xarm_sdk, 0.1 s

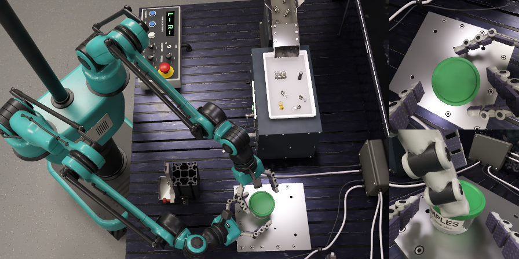R 797 175 38, 16 93 -33, 98 -17 0, 105. L 793 193 87, 51 -9 -86, -18 -98 0, 100. Camera 1029 -183 1463, -37 27 -89, 71 70 -8
right.set_servo_cartesian([796.9, 174.6, 38.3, -179.8, -70.9, 79.9])
right.set_gripper_position(767)
left.set_servo_cartesian([793.4, 192.5, 87.1, -179.7, -30.9, -10.6])
left.set_gripper_position(734)

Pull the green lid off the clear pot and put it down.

right.set_servo_cartesian([798.5, 186.0, 33.9, -180.0, -70.9, 79.9])
left.set_servo_cartesian([797.1, 192.6, 74.8, -179.6, -30.9, -10.7])
